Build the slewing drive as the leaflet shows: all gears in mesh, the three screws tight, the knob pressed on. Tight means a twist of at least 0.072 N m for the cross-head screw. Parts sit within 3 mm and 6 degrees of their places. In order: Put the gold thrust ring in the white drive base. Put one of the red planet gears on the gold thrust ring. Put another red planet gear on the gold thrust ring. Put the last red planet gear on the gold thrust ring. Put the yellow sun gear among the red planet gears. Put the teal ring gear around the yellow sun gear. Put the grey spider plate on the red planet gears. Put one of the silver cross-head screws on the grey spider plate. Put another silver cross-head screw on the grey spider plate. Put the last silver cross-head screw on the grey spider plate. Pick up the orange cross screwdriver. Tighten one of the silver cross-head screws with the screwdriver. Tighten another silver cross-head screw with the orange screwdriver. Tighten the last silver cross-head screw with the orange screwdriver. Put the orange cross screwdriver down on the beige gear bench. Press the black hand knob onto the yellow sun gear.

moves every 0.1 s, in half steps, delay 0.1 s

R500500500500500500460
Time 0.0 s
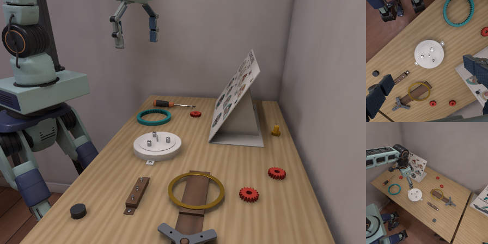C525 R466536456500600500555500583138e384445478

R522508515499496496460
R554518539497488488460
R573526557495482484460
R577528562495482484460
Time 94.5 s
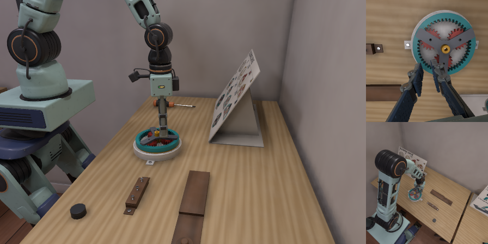C525 R484598434501600500487500599020e436454443

R488502466500466500500
R488500466500466500500
R490500465500468500500
R490500465500468500500
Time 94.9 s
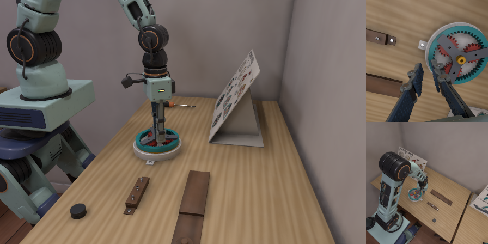C525 R482598427501600501462500592020e434454437

R490500465498466500500
R490500465498466500500
R488500466500466500500
R488502466500466500500
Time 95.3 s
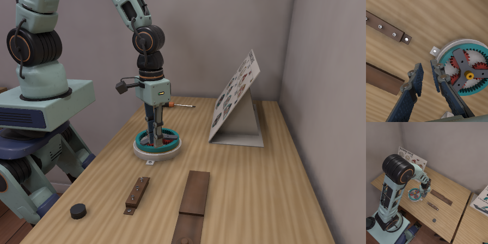C525 R480598419501600500440500580020e433454432

R490502465500468500500
R490500465500468500500
R487500464500466500500
R488500466500466500500
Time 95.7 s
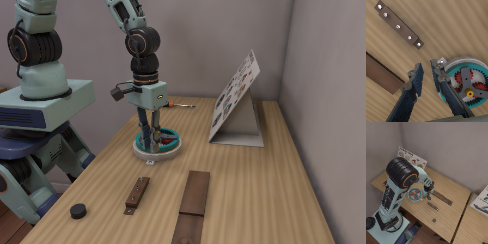C525 R478598412500600501421500562020e431454427

R488500466498466500500
R490500467498466500500
R490504465500468500500
R490518469500474500500
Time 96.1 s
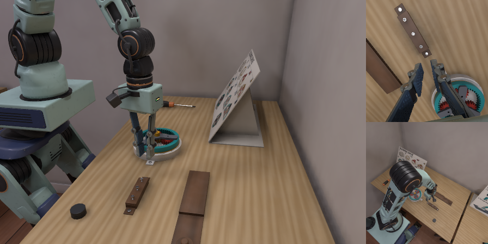C525 R475598405500600500408500539020e428454422

R493532475500478500500
R496540476500482500500
R496538478500484500500
R497524486500490500500
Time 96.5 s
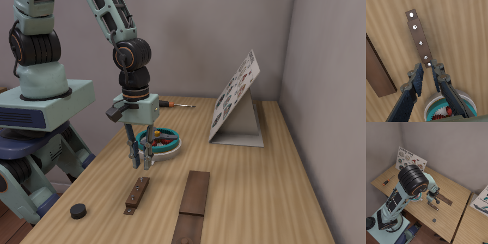C525 R473604399500600501402500522020e431458415

hold
R500500500498500498500
hold
hold
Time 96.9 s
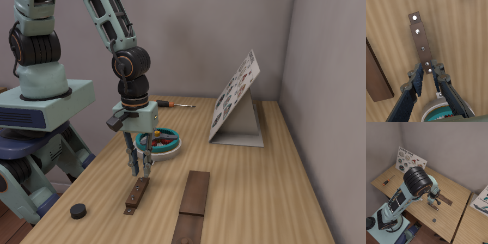C525 R473607397500600501402500517020e432460413

R500504500500500500497
R500510500
R500514500
R500512500
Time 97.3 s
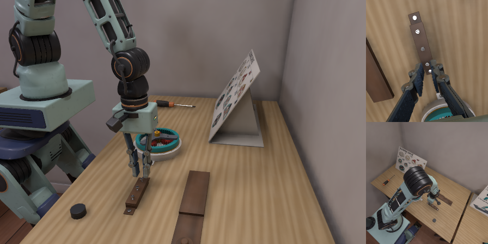C525 R473608397501600501402500518017e433460413

R500512500
R498512500
hold
hold
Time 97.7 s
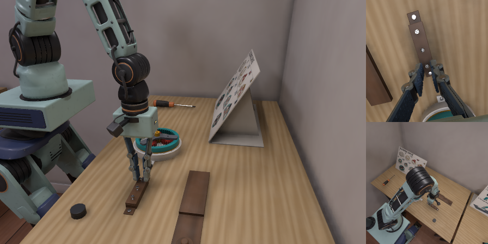C525 R473611397501600501402500517017e435462412

hold
R500500500500500500490
hold
hold
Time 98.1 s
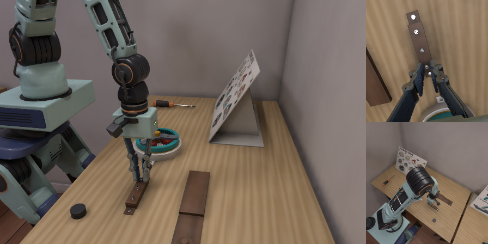C525 R473611397501600500402500517010e435462412

hold
hold
R500500500500500500497
hold
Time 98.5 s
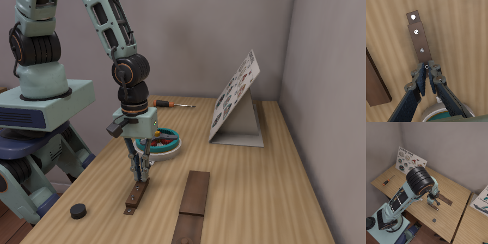C525 R473611397500600501402500517008e435462412

hold
R500496500
R500492500
R500492500
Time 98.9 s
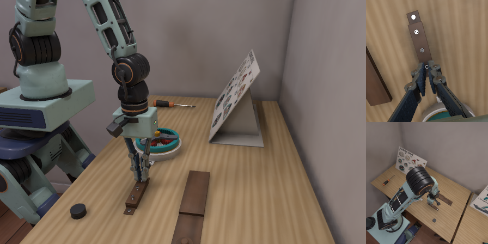C525 R473611397501600500402500518008e435462412

R500492500
R500492500
R500490500
R502490500
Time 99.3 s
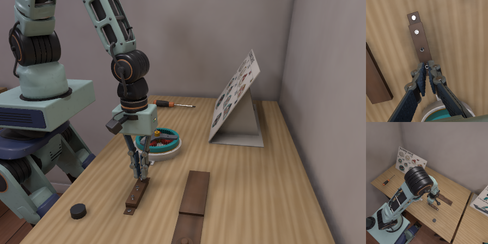C525 R473609397500600501402500518008e433461412

R502490502
R501480506500494502500
R500466510500488502500
R500460512500484500500
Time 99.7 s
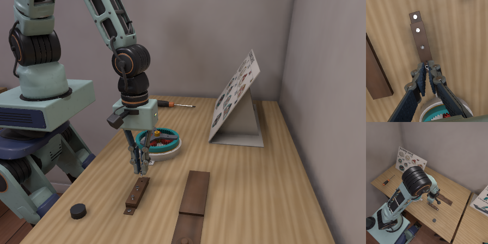C525 R473605398500600501401500514008e432459414

R499464518500482500500
R499476541500476500500
R502488565500470500500
R500494577500466500500
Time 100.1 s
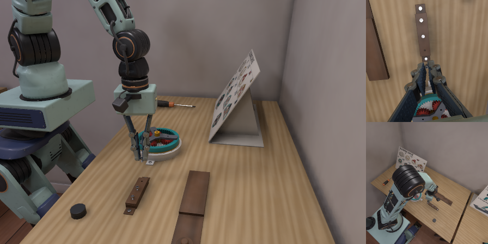C525 R473598405500600500400500498008e426455418

R497494576502466500500
R497494576502466500500
R500496577500466500500
R502496577500466500500
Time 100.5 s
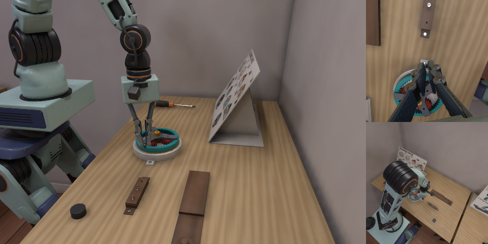C525 R473597422500600500404500472008e425452425

R501496573502468502500
R498500557502480502500
R499506539
R499510531
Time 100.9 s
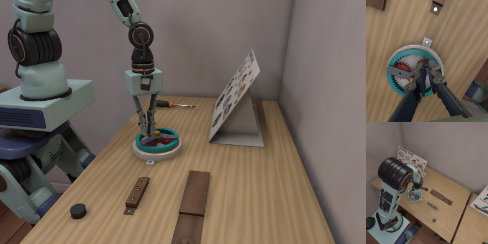C525 R473597437500600500411500455008e426451430

R501510526
R501506516
hold
R500500500
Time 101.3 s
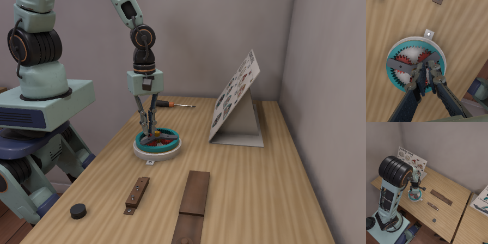C525 R473598441500600500411500455008e428452432

hold
hold
R500502500
R498506500
R498506500
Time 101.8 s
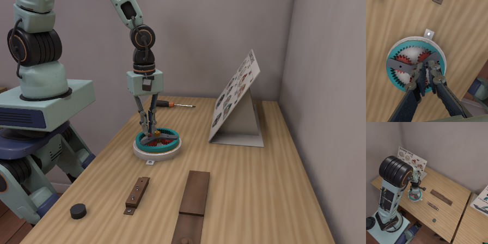C525 R473599441500600501411500455008e429452432

R498506500
R500508500
R500508502
hold
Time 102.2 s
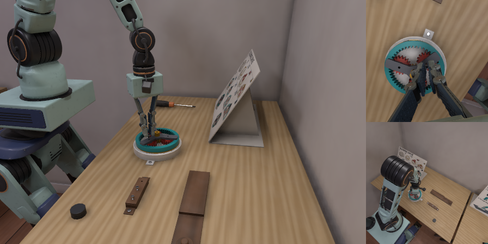C525 R473600441500600501411500455008e430453432

R500502500
R500504498
hold
R500502500
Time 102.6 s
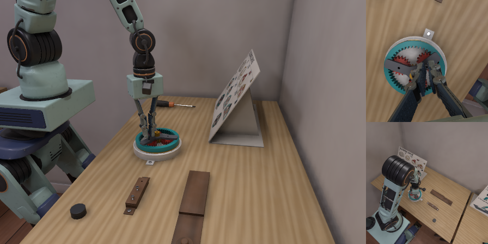C525 R473601441500600501411500455008e431453431

R500504500
R500504500
R500504500
hold
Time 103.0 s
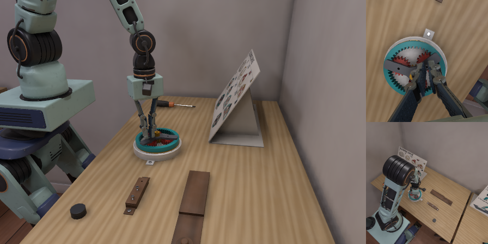C525 R473602441500600501411500455008e432453431

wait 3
R500502500
R500504500
R500504500
R500504500
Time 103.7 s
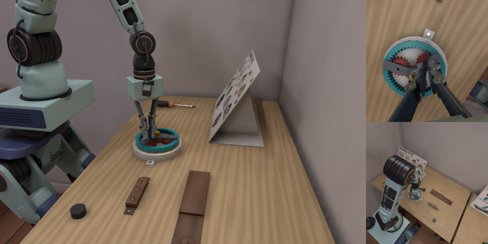C525 R473602441500600501411500455008e432454431

hold
R502506500500500500507
hold
hold
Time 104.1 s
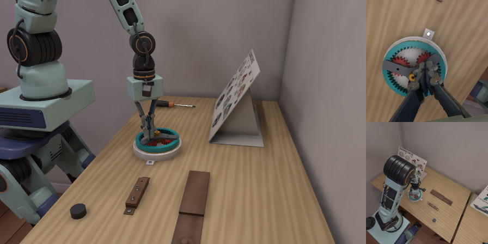C525 R473603441500600501411500455000e433454431

hold
R500504500500500500497
hold
hold
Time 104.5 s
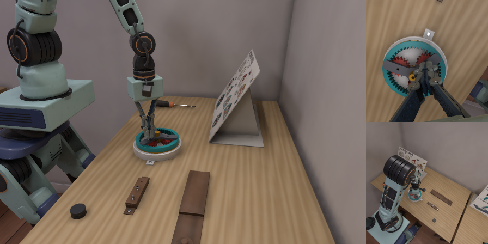C525 R473603441500600501411500455000e433454431

R500504500500500500514
hold
hold
R500504500
